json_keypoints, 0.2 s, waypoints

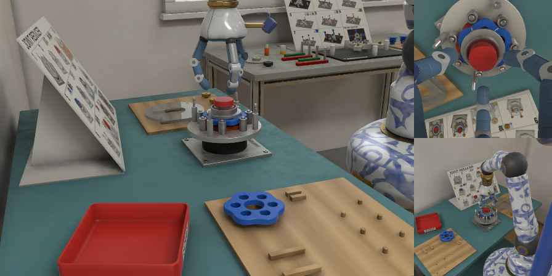R 442 -148 145, 1 -1 -100, 87 49 0, 58, tips 0 -41 147, 30 17 147, -30 18 147. Base. Camera 758 666 361, -30 -88 -36, -94 33 -3
{"arm": {"points": [440.8, -147.8, 264.8, 407.7, -167.7, 144.7, 475.5, -129.1, 145.0], "thumb": [0.0, -41.2, 147.0], "index": [30.3, 17.5, 146.5], "middle": [-30.0, 17.7, 146.6]}, "base": [0.0, 0.0, 0.000]}

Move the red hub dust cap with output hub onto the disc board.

{"arm": {"points": [440.7, -147.7, 249.6, 414.1, -163.9, 129.6, 468.8, -132.8, 129.7], "thumb": [0.0, -34.4, 146.0], "index": [25.7, 15.0, 145.1], "middle": [-25.3, 15.2, 145.1]}}
